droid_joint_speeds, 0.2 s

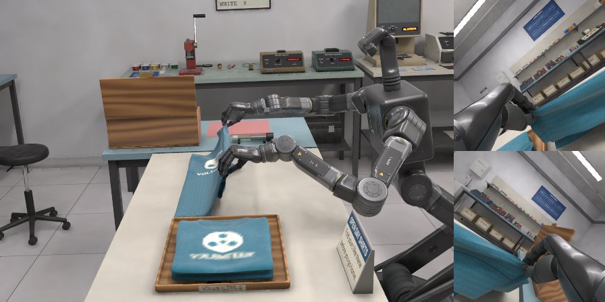R joints 68 59 -54 102 -164 43 -120, 675 -315 157, 67 0 -74, 74 0 67, 0, tips 16 37 125, 21 51 126, 5 53 126, -12 47 122, -27 49 109. L joints 53 47 -31 103 17 -50 42, 674 301 155, 67 1 -74, -74 0 -67, 0, tips 15 -39 125, 22 -52 126, 5 -50 126, -13 -47 122, -28 -49 109. Torso joints 191. Base. Camera 613 2078 783, 3 -95 -30, -100 -1 -4

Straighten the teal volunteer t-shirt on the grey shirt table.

[0.00, 0.00, 0.00, 0.00, 0.00, 0.00, 0.00, 1.00, 0.000, 0.000, 0.000, 0.000, 0.000, 0.000, 0.000, 0.000, 0.000, 0.000, 0.000, 0.000, 0.000, 0.000, 0.000, 0.00, 0.00, 0.00, 0.00, 0.00, 0.00, 0.00, 1.00, 0.000, 0.000, 0.000, 0.000, 0.000, 0.000, 0.000, 0.000, 0.000, 0.000, 0.000, 0.000, 0.000, 0.000, 0.000, 0.000, 0.000, 0.000, 0.00]
